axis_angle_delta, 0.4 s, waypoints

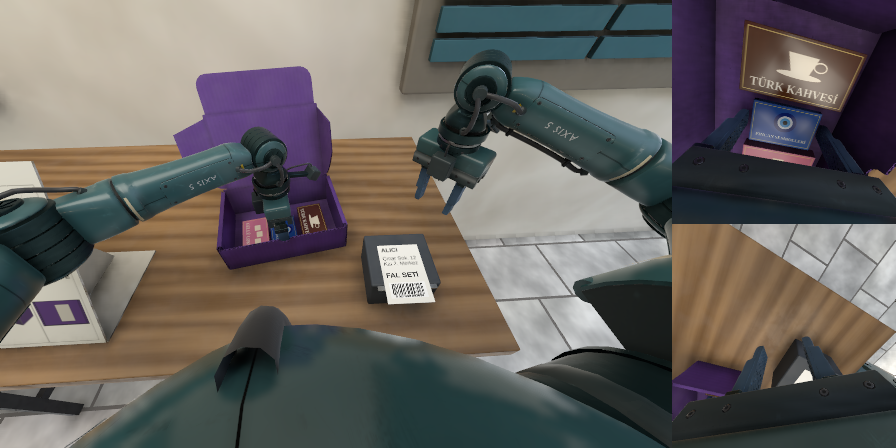R 396 -290 906, 1 0 -100, -86 -51 -1, 50. L 491 7 795, 0 0 -100, -100 -1 0, 94. Base. Head -14 49. Camera 105 -19 1233, 64 -16 -75, -25 -97 0

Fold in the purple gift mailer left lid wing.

right position: 0.7 0.8 1.0; rotation: 0.09 -0.02 -1.00 8.3; gripper: 5.3
left position: 0.0 0.0 3.0; rotation: -0.56 -0.64 -0.53 0.4; gripper: 9.4
base: 0.0 0.0 -0.1
